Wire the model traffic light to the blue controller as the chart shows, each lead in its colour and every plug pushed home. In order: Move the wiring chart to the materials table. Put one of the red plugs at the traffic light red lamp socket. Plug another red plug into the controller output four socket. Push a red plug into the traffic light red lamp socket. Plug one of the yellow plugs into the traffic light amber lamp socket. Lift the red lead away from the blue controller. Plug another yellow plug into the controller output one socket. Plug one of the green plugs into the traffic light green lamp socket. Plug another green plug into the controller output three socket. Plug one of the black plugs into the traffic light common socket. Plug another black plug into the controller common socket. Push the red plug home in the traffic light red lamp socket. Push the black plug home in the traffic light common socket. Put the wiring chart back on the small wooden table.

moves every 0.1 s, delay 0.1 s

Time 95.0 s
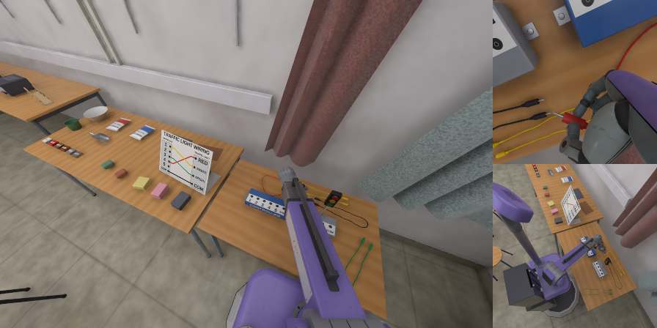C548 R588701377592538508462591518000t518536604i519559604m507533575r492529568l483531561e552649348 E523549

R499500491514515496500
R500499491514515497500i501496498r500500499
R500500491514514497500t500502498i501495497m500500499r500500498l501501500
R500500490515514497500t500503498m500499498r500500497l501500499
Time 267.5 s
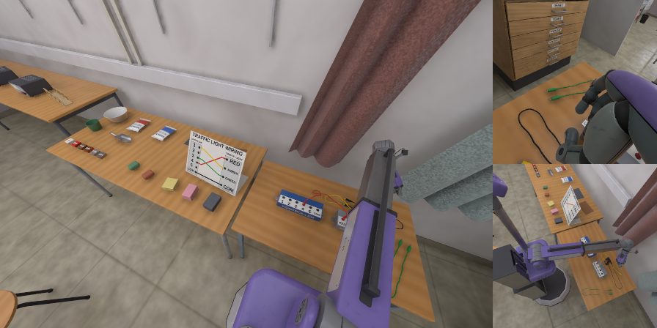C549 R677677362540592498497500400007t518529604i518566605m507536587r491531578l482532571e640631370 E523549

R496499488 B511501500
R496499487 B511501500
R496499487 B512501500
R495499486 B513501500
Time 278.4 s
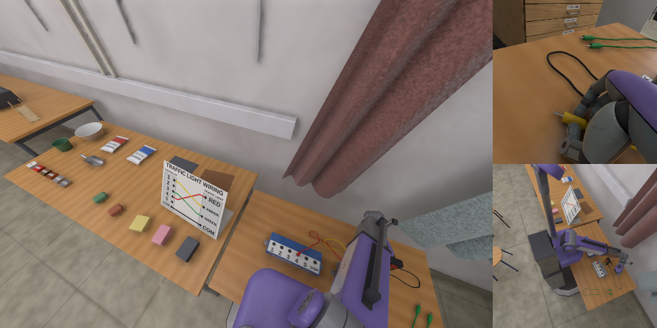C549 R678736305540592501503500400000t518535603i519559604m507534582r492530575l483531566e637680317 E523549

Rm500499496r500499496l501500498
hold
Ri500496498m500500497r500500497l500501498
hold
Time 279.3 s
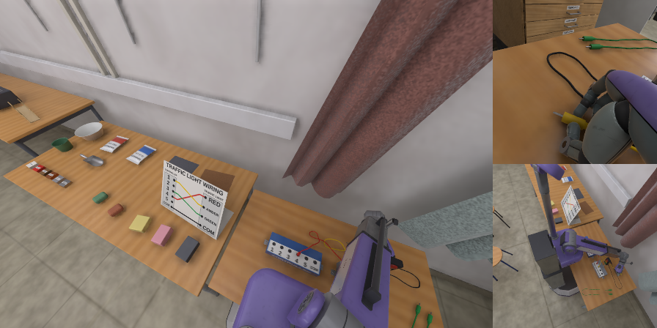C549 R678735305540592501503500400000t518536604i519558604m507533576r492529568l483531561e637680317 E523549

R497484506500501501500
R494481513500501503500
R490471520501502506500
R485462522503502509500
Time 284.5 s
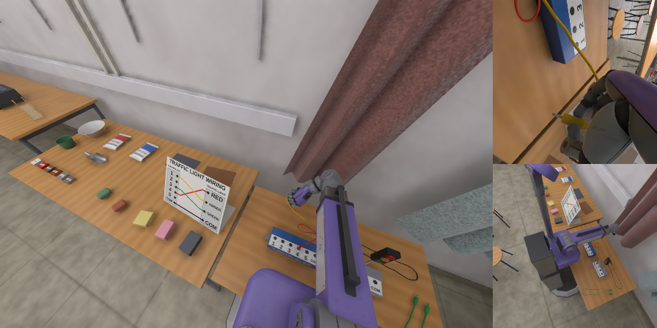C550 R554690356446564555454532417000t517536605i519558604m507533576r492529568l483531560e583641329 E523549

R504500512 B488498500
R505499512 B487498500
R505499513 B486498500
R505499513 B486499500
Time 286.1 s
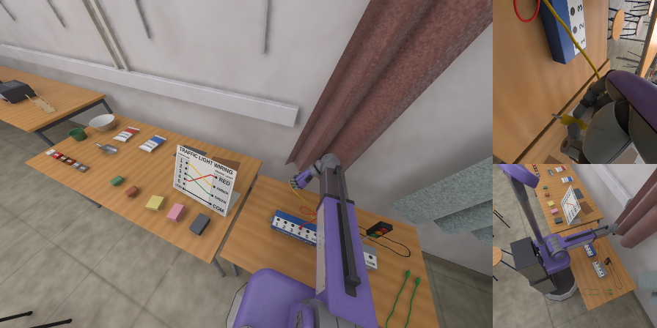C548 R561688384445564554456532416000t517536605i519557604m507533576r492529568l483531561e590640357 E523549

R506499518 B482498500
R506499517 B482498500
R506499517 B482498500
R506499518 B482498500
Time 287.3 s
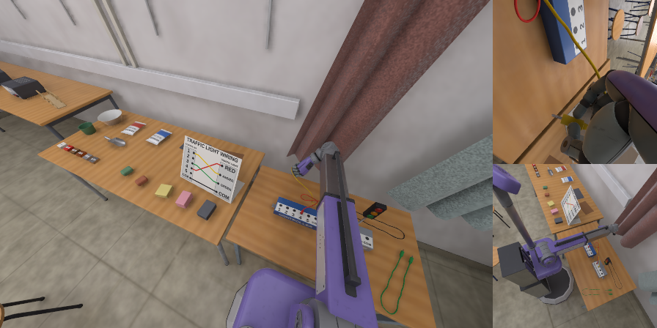C548 R568687405446564554455532417000t517536605i519557604m507533577r492529570l483531563e597639378 E523549

R505498514 B485499500
R505499514 B486498500
R505499514 B486498500
R505499513 B487499500
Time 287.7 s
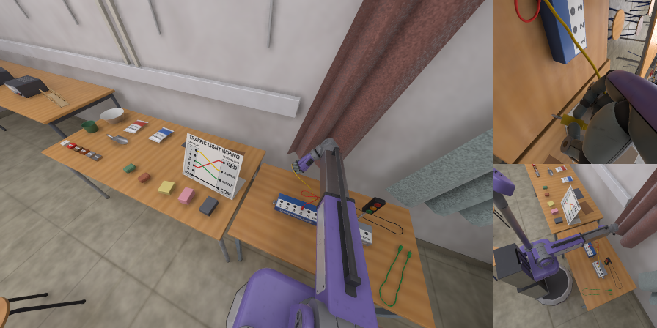C549 R569687410446564554455532417000t517536605i519557604m507533577r492529570l483531563e598639383 E523549

R504499512 B487499500
R504499512 B488498501
R505498511 B488498501
R504498510 B489499500
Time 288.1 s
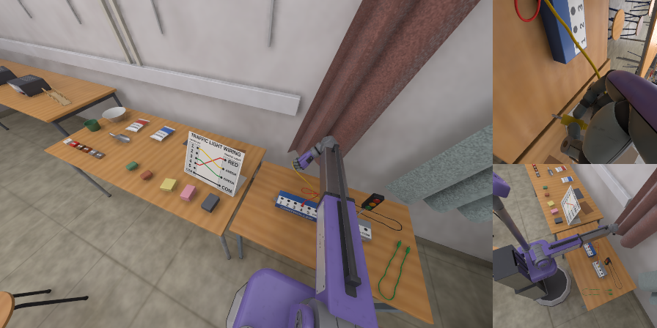C548 R572687418445564554456532416000t517536605i519557604m507533577r492529570l483531563e601640391 E523549

R504499509 B490499500
R503499509 B491499500
R503499508 B492499500
R503499506 B492499500
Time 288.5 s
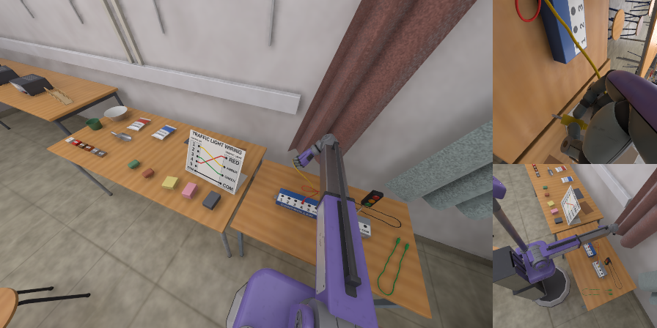C548 R573689422445564554455532416000t517536605i519557604m507533577r492529570l483531563e602642395 E523549

R502499506 B493499500
R503498505 B494500500
R502498505 B495500500
R502499503 B496499500
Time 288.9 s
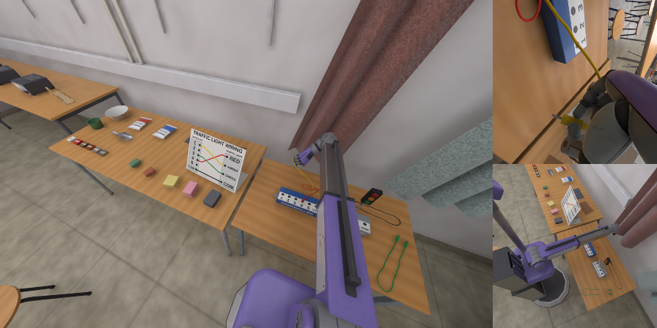C548 R575693427446564554455532417000t517536605i519557604m507533577r492529570l483531563e604646399 E523549

R501499502 B497499500
R501499501 B497500500
hold
hold
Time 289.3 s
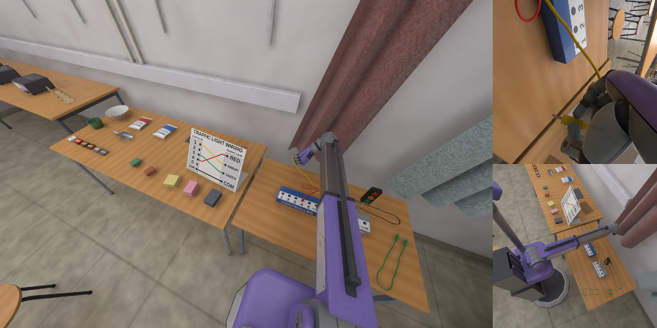C549 R574693427445564554456532416000t517536605i519557604m507533577r492529570l483531563e603646400 E523549

R501499499
hold
hold
hold
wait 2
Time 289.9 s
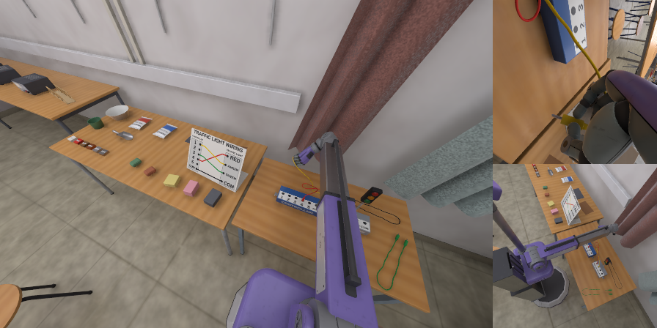C549 R574693427445564554456532416000t517536605i519557604m507533577r492529570l483531563e604646400 E523549

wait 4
R501507498499497495500
R502515496499493489500
R502525495498489482500
R503530493497487479500
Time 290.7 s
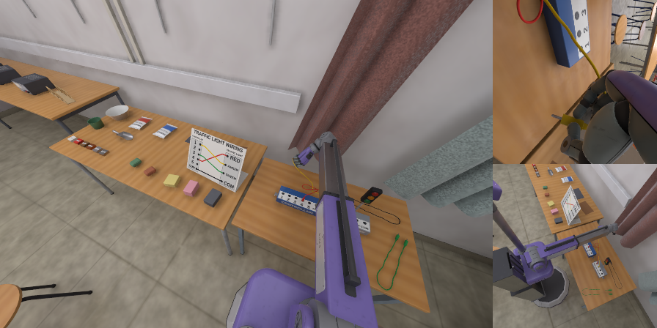C549 R575696426447568551461534414000t517536605i519557604m507533577r492529570l483531563e602646401 E523549

R503532493496486476500
R504531493497485476500
R503529493497485475500m500501501r499501500l501500502
R503529492497485475500
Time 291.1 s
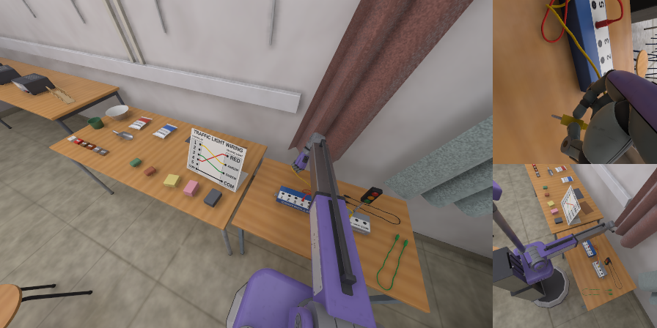C549 R577709424461583540488538408000t517536604i519557604m507533577r492529570l483531563e590651405 E523549

R503528492496486475500m500501502
R503527492496486476500i500497499
R504526492497485475500
R504525492497485475500
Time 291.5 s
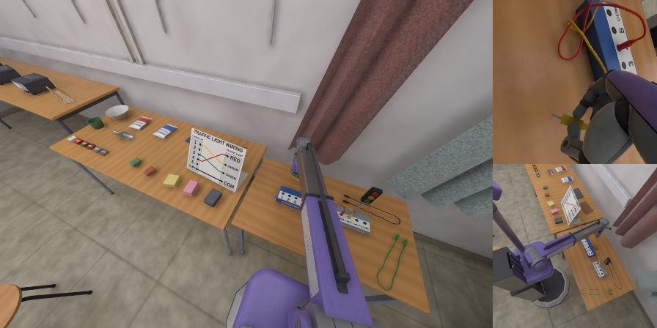C549 R579721421482594530518533407000t517537604i519557604m507534579r492530571l483531564e575659406 E523549

R504522493497485475500
R503520493497485475500
R504518493497486475500
R503516492497486476500
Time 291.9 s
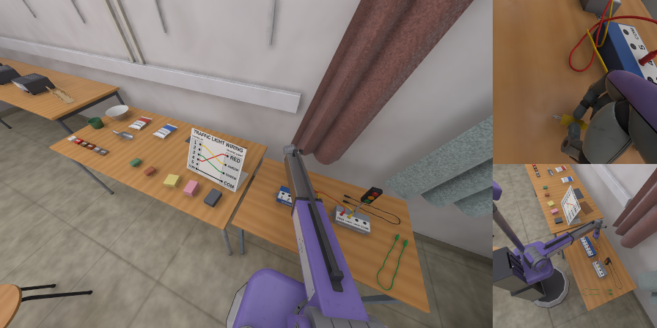C549 R581730418507596525545519413000t517537604i519557604m507534579r492530571l483531564e560670404 E523549

R503511493498488480500
R502506494498491485500
R501502497499495491500
hold
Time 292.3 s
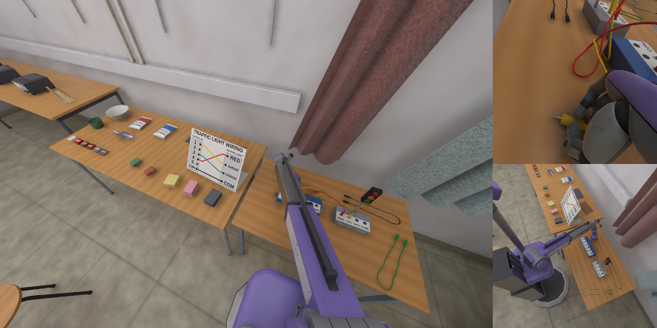C549 R583735416529593525562502421000t517537604i519557604m507534579r492530571l483531564e549681399 E523549

hold
hold
Rt500501499i500499499r500500499l500500501
Rt499500500i500500501r500500499l499500500
Rt500499500i500501500r499500500l501500500
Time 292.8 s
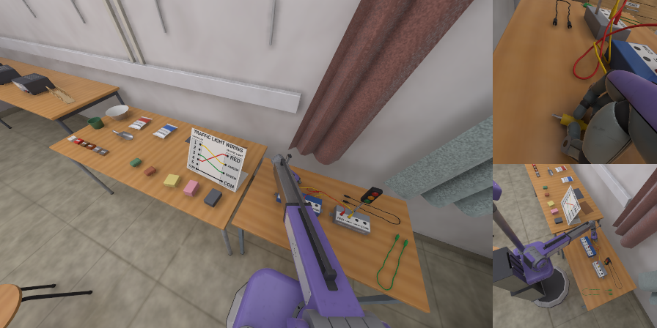C549 R583735416531592525563500422000t517537604i519557604m507534579r492530571l483531564e548682399 E523549

R501500498r499500500l501500500
Rt500498500i500502500r500500501l501500500
Rt500498500r501500500
Rt500494500i499506501
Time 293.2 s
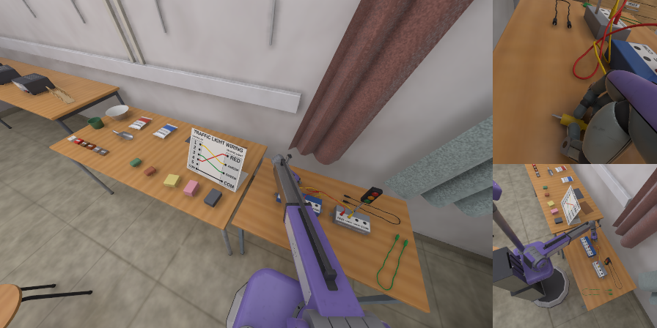C549 R583735416531592525563500422000t517536604i519557604m507534580r491530572l482530564e548682399 E523549

Rt500492501i498509501m500501503r500501503l500501502
Rt500494501m500501505l500502504
Rt500498500
Ri500501500m499501503r500500503l500501505
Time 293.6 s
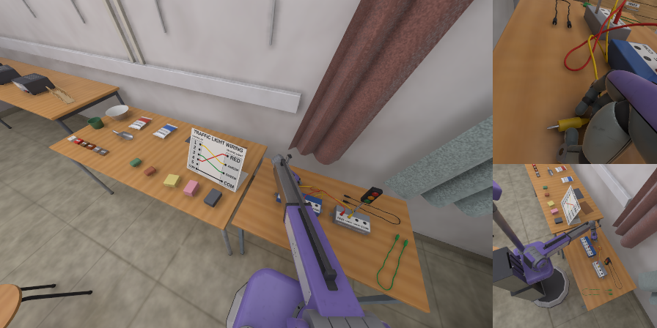C549 R583735416531592525563500422007t517528605i518566605m507535582r492531574l482531565e548682399 E523549

Rt500501499m499501503r500500502
Rr500500502l500500503
hold
hold
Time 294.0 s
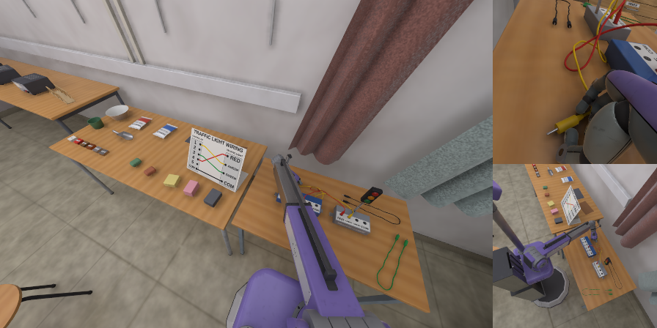C549 R583735416531592525563500422008t517528604i518567605m506536586r492531577l482532569e548682399 E523549

hold
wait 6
R501498498500497500500
R501497499500493500500
R502496499500487500500
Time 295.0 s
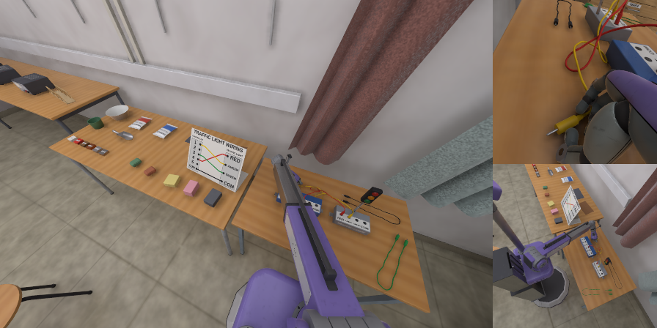C549 R584735416531592526565500424008t517529604i518567605m506536586r492531578l482532570e548682398 E523549

R502495499500484500500
R502495499501482500500
R501496499501482500500
R502496500501481500500
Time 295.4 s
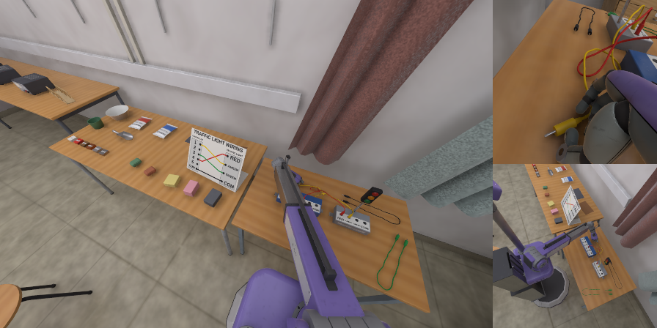C549 R584734416524592532580500439008t517529604i518567605m506536586r492531578l482532570e548681392 E523549

R502496500500481500500
R502497500500482500500
R502498500500482500500
R502498500501482500500
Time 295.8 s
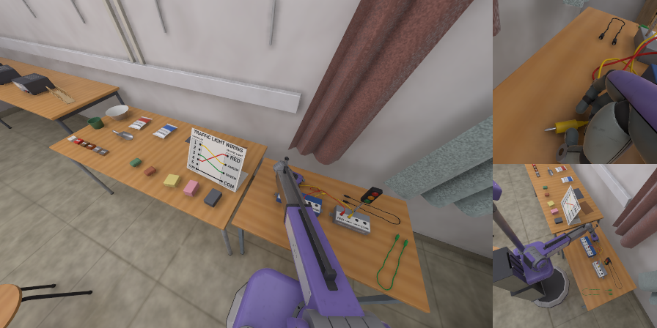C549 R584733417516592536592500461008t517529604i518567605m506536586r492531578l482532570e549680383 E523549

R502498500501482500500
R502498500501482500500
R502498500500481500500
R502498500500481500500
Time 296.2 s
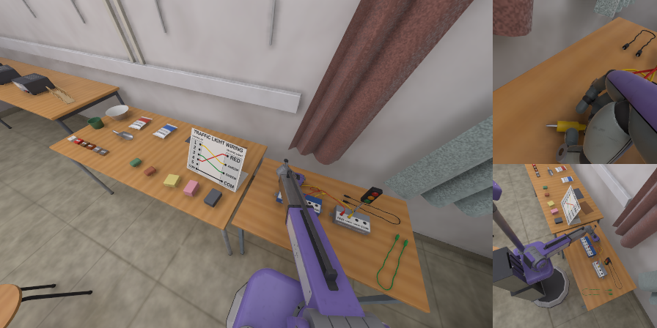C549 R584733417507592540599500484008t517529604i518567605m506536586r492531578l482532570e552679376 E523549

R502499500501482500500
R502499500501485501500
R502498499501489501500
R501498499500494500500
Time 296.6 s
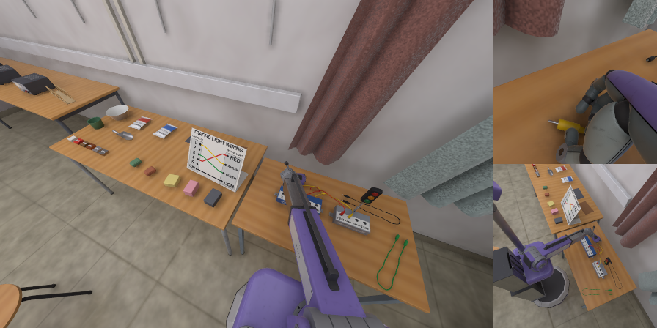C549 R584733418497592540600500507008t517529604i518567605m506536586r492531578l482532570e557679370 E523549

hold
hold
hold
R500501500501497500500
R499503501501493500500
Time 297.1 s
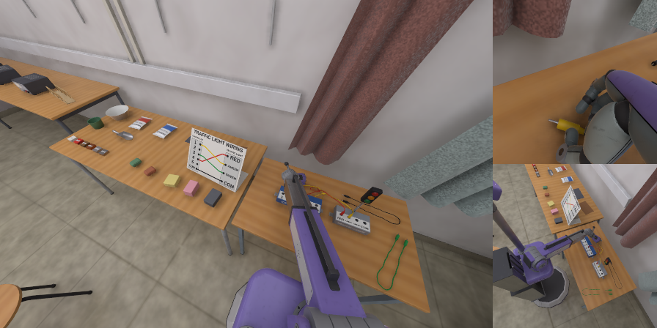C549 R584733418496592540599500511008t517529604i518567605m506536586r492531578l482532570e558678368 E523549

R499504501500492500500
R499505500500495501500
R500505500
R500504499500499500500
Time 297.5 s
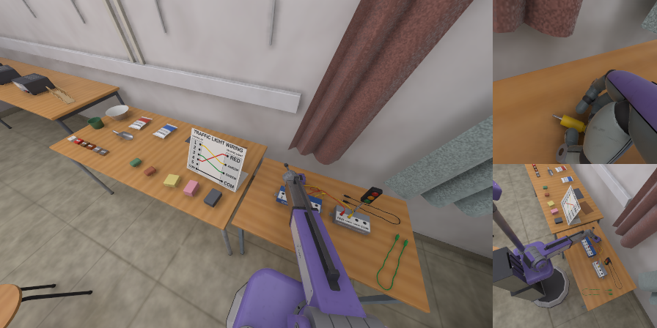C549 R584735418492591540598500519008t517529604i518567605m506536586r492531578l482532570e559680367 E523549

R500503499
R500502499
R500502499
hold
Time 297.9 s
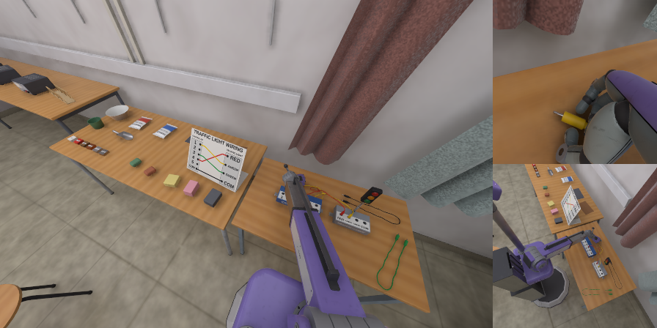C549 R584736418492592539598500519008t518529604i518567605m506536586r492531578l482532570e559682367 E523549

hold
R501499499
hold
Ri500500501
Ri499500501
hold
Ri499500501
hold
R500500499501500498500
R500501499501500497500
hold
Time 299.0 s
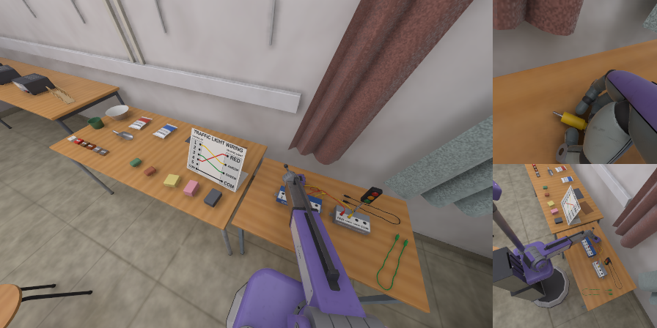C549 R584736418493592540598499519007t517529604i518566605m506536586r492531578l482532570e559682367 E523549

hold
hold
Rt500503500i501497499
R500500500t500505500i501495499
hold
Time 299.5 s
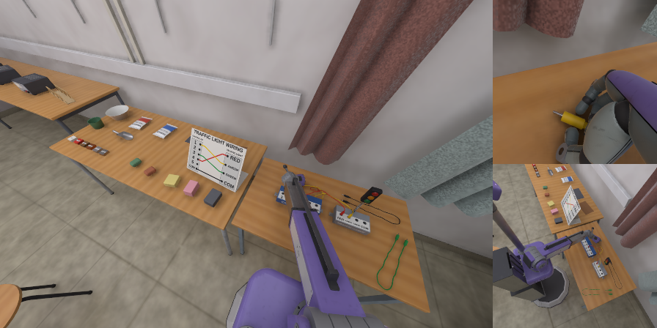C549 R584736418495591540598497519006t518530604i518565605m506536586r492531578l482532570e558682367 E523549

Ri500495499
Ri500495499
Rt500501500
Rt500502500i501495499
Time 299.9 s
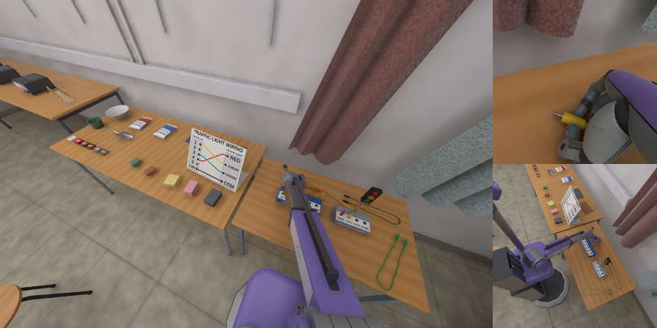C549 R583736419495591540598497519000t518534604i519559604m506536586r492531578l482532570e558682367 E523549

R501499499t499500499i500499499
R501497499i500499499m500499497r500499496l501500498
R501495499t500503499i501497498m501498496l501499497
R501492499m501498496r500499496l501499496
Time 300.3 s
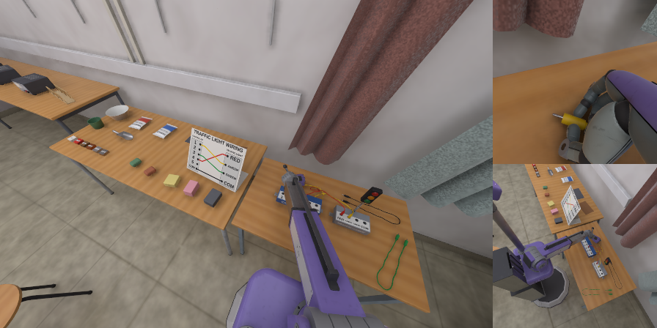C549 R584736418495591540598497519000t517534603i519558604m506536585r492531577l482532569e558682367 E523549

R500489499m500498496r500499496l501500497
R497488499498499498500i500497499m500499497r500499496
R493489499495497495500m500500497l501500498
R487488499492496491500r500500497
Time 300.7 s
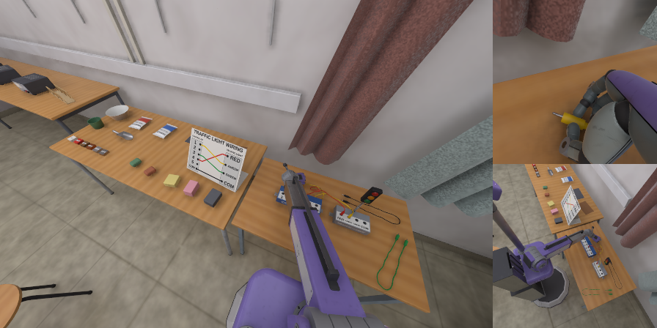C549 R583732418496592539598496520000t518535604i519558604m507533581r492530572l483531565e558679367 E523549

R482486500490494488500
R479486500489493487500
R480488499488493486500
R481491498488493486500
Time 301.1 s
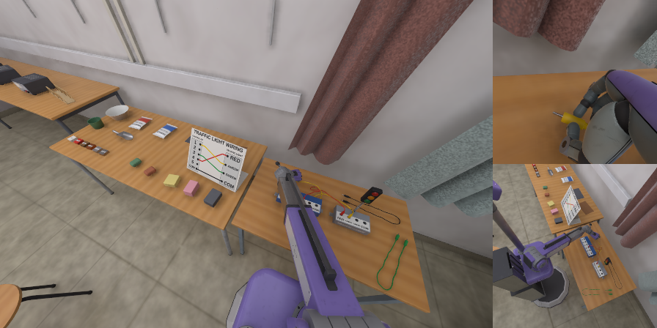C549 R577728418508596526594484529000t518536604i519558604m507534579r492530571l483531563e549676369 E523549

R480491498488492486500
R481492497488492486500
R481492497488492486500
R483493496489492487500
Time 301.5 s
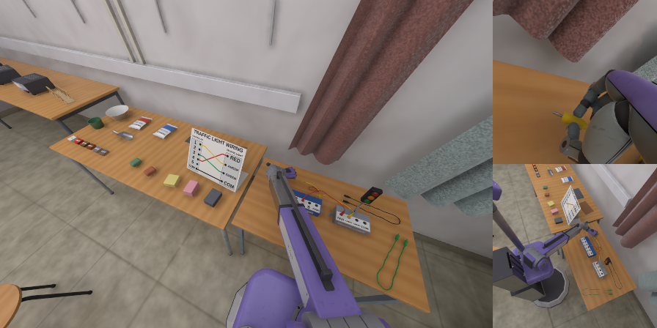C549 R570725417525596512586472542000t518536604i519559604m507534579r492530571l483531563e538675372 E523549

R484492494489491487500
R484492492489490486500
R485492491489490486500
R486492490490489486500
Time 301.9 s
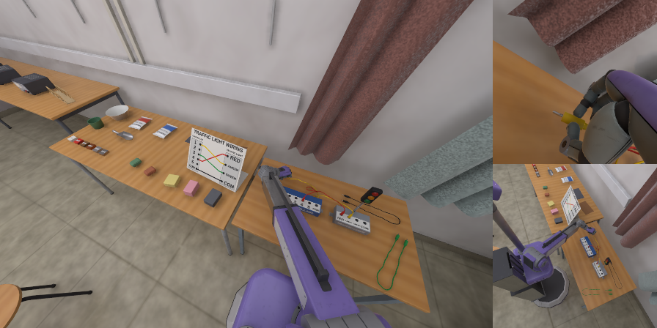C549 R564722414541591502574465557000t518536604i519559604m507534579r492530571l483531563e529676371 E523549

R488492489491489487500
R490492486491488487500
R492491484491488487500
R493491483491487487500
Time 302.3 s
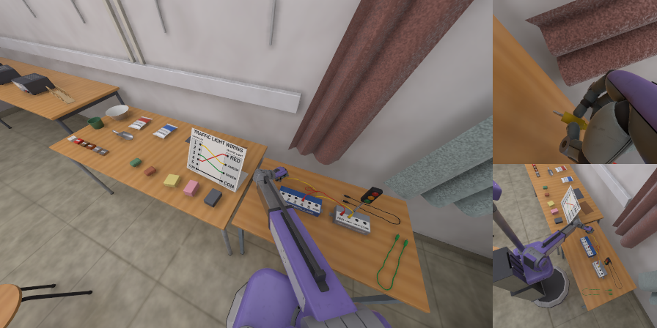C549 R560719410557582499558461572000t518536604i519559604m507534579r492530571l483531563e523677366 E523549

R494491483492487487500
R496491482492487487500
R497491481492486488500
R498491481492486488500
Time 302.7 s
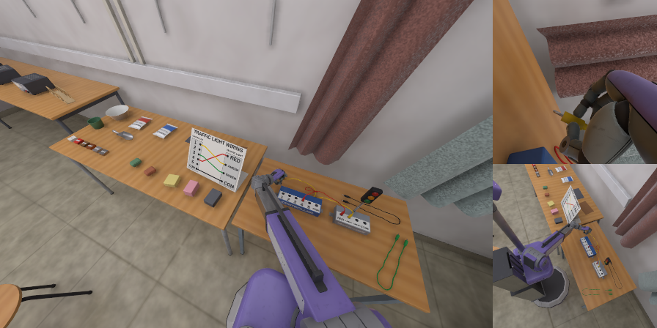C549 R558715403571571502537461585000t518536604i519559604m507534579r492530571l483531563e520678356 E523549

R499491482492486488500
R499493482491487489500
R500494481491486489500
R501494482491486489500
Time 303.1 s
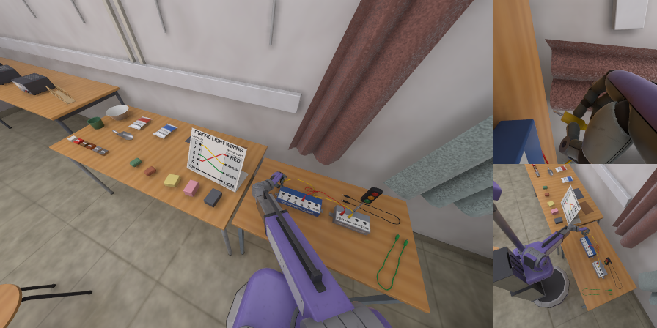C549 R558712397580559508514468594000t518536604i519559604m507534579r492530571l483531563e521677345 E523549

R501494483491487489500
R502497483490487489500
R502499483490487489500
R502502484490487489500
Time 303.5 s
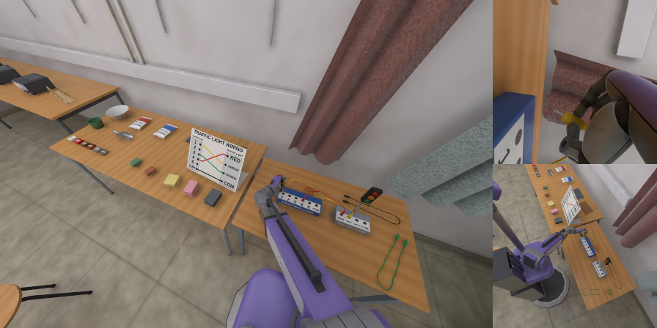C549 R558710391586548517492479598000t518536604i519558604m507534579r492530571l483531563e524676334 E523549

R502505485490487490500
R502507488491489491500
R502506491493492494500
R501504494496495496500
